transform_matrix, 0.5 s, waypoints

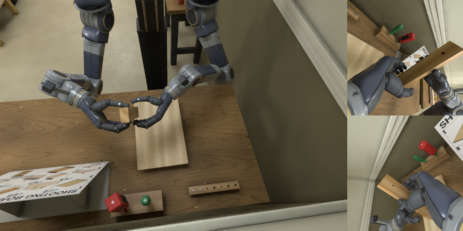R 520 -103 329, 0 100 0, 88 0 -48, 33, tips 16 22 124, 22 71 125, 4 70 125, -12 70 122, -27 66 109. L 477 -85 260, 0 -100 0, -86 0 51, 60, tips 15 -9 124, 21 -85 126, 4 -83 125, -12 -82 122, -28 -84 109. Base. Camera 790 1 819, -45 7 -89, 12 99 2
right matrix: 0.479 0.878 0.000 0.520 -0.002 0.001 1.000 -0.103 0.878 -0.479 0.002 0.329; gripper: 0.033; thumb: 0.016 0.022 0.124; index: 0.022 0.071 0.125; middle: 0.004 0.070 0.125; ring: -0.012 0.070 0.122; little: -0.027 0.066 0.109
left matrix: 0.508 -0.861 0.001 0.477 -0.002 -0.002 -1.000 -0.085 0.861 0.508 -0.003 0.260; gripper: 0.060; thumb: 0.015 -0.009 0.124; index: 0.021 -0.085 0.126; middle: 0.004 -0.083 0.125; ring: -0.012 -0.082 0.122; little: -0.028 -0.084 0.109
base: 0.000 0.000 0.000

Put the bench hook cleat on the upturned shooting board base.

right matrix: 0.479 0.878 0.000 0.520 -0.002 0.002 1.000 -0.103 0.878 -0.479 0.002 0.330; gripper: 0.019; thumb: 0.017 0.066 0.104; index: 0.021 0.044 0.116; middle: 0.005 0.056 0.120; ring: -0.011 0.062 0.120; little: -0.027 0.067 0.109
left gripper: 0.045; thumb: 0.015 -0.016 0.124; index: 0.021 -0.076 0.126; middle: 0.004 -0.073 0.125; ring: -0.012 -0.072 0.122; little: -0.028 -0.074 0.109
